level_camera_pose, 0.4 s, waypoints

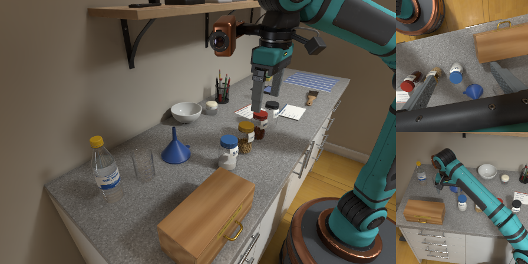R 161 214 487, 0 100 1, -61 1 -79, 100. Camera 530, -1 53 85, 100 1 0
R540554372500600501439501421100

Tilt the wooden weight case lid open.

R541564361494597523463519409086
